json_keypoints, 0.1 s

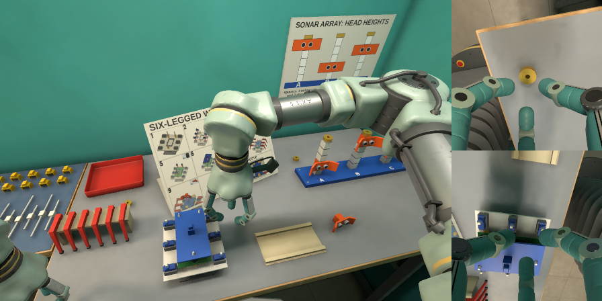R 405 -98 186, 0 1 -100, -92 40 1, 30, tips 0 -23 146, 20 12 147, -20 11 147. L 363 307 65, 0 0 -100, 94 33 0, 31, tips 0 23 147, 20 -12 147, -20 -12 147. Base. Head -13 38. Camera 110 -18 603, 76 -18 -62, -23 -97 0
{"right": {"points": [405.3, -98.9, 305.7, 427.6, -108.0, 185.5, 381.8, -88.2, 185.9], "thumb": [0.0, -22.6, 146.2], "index": [20.2, 11.9, 146.7], "middle": [-20.0, 11.1, 146.6]}, "left": {"points": [363.7, 307.4, 185.4, 387.1, 315.6, 65.3, 339.4, 298.9, 65.5], "thumb": [0.0, 23.2, 147.0], "index": [20.1, -11.7, 146.7], "middle": [-20.0, -12.0, 146.6]}, "base": [0.0, 0.0, 0.000], "head": [-0.231, 0.663]}

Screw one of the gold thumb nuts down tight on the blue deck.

{"right": {"points": [381.9, -171.9, 320.6, 399.7, -188.4, 200.5, 362.5, -155.6, 200.7], "thumb": [0.0, -22.9, 146.2], "index": [20.7, 12.5, 146.2], "middle": [-20.1, 11.3, 146.6]}, "left": {"points": [363.4, 307.9, 184.8, 387.2, 316.2, 64.8, 339.3, 299.5, 64.8], "thumb": [0.0, 23.4, 147.1], "index": [20.2, -11.8, 146.7], "middle": [-20.1, -12.1, 146.6]}, "base": [0.1, 0.1, 0.000], "head": [-0.233, 0.663]}
